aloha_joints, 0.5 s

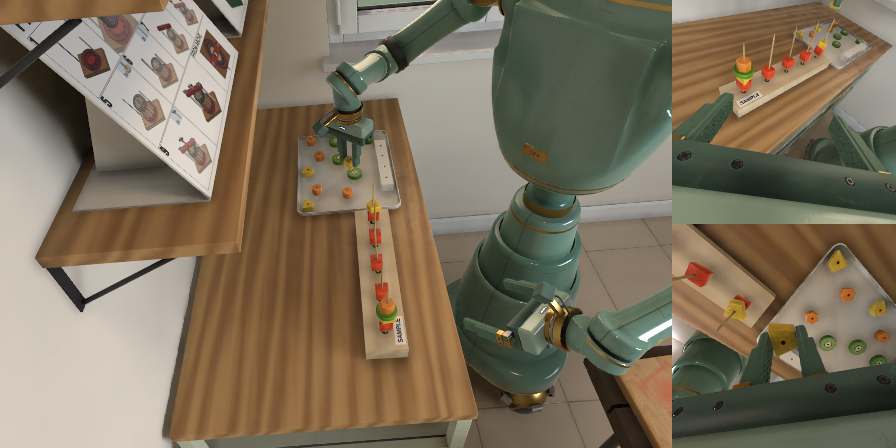R joints 19 44 -17 112 101 -138 66, 387 -342 960, 1 -1 -100, 26 -97 1, 27. L joints 32 33 -28 76 128 -89 -55, 486 162 972, 5 -89 -45, -100 -5 0, 110. Torso joints 430. Camera 986 400 1719, -41 -56 -72, -77 64 -6
[0.557, 0.577, -0.493, 1.322, 2.241, -1.551, -0.967, 1.00, 0.328, 0.775, -0.295, 1.952, 1.767, -2.407, 1.145, 0.25, 0.430]

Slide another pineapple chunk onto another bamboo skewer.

[0.558, 0.577, -0.493, 1.319, 2.241, -1.552, -0.969, 1.00, 0.499, 0.729, -0.484, 1.940, 1.839, -2.464, 0.958, 0.22, 0.431]
